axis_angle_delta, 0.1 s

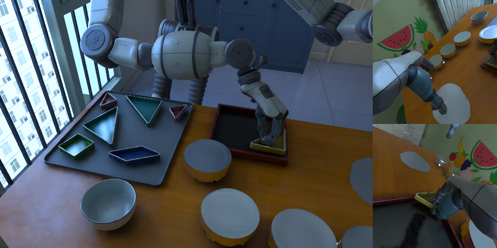R 400 462 60, 5 7 -100, 57 82 8, 0, tips 22 49 153, 30 67 154, 6 66 154. L 420 764 229, 0 0 -100, -98 18 0, 119, tips 21 13 152, 30 -130 154, 6 -130 154. Camera 1086 469 596, -74 -29 -62, -38 93 2

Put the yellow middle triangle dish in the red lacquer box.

right position: 0.0 -0.2 -0.2; rotation: 0.79 -0.59 0.16 3.1; thumb: 0.2 1.5 -0.6; index: -0.1 -1.1 -0.4; middle: 0.0 -0.6 -0.3
left position: 0.0 0.0 0.0
